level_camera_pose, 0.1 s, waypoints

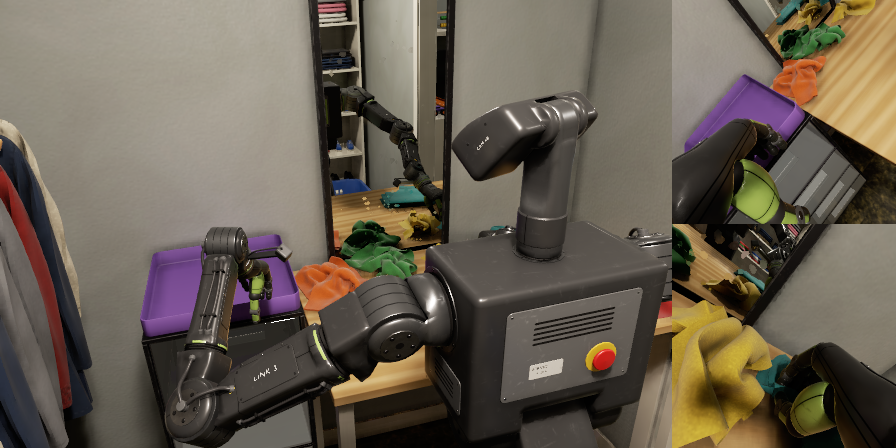R 417 761 1435, 1 91 41, 3 -41 91, 4, tips 17 46 117, 21 62 123, 4 68 123, -12 71 122, -28 73 110. L -197 587 944, 0 100 0, -11 0 -99, 74, tips 15 -2 125, 21 -91 125, 4 -91 125, -12 -92 122, -27 -94 107. Base. Camera 1580, -2 40 92, 100 6 0
R604690609501591541503459591004t500500500i500500500m500500500r500500500l500500500 L451647486500600500489500401074t500500500i500500500m500500500r500500500l500500500 B500500500

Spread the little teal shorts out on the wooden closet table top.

R604690609501591540503460591000t501510496i500490497m500494499r500495500l500495500
